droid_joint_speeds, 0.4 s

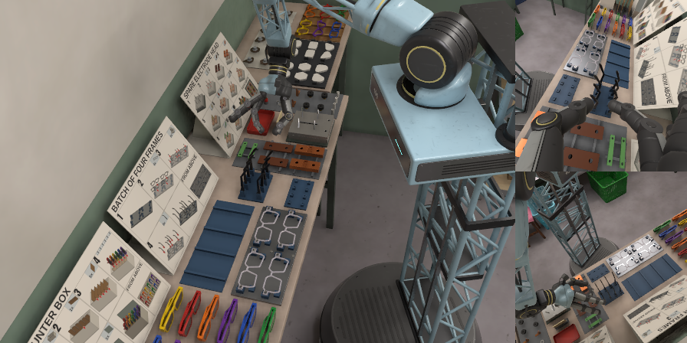R joints 42 72 -25 99 -116 -73 75, 429 -362 199, 28 69 -67, 96 -21 18, 24, tips 0 -25 176, 30 124 157, 0 23 178, -30 125 157. Torso joints 858. Camera 528 1028 1390, -2 -71 -71, -99 10 -7

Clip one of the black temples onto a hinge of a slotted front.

[0.08, 0.16, -0.01, -0.20, -0.01, -0.28, 0.50, 0.84, 0.000, 0.000, 0.000, 0.000, 0.000, 0.000, 0.000, 0.000, 0.000, 0.000, 0.000, 0.000, 0.000]
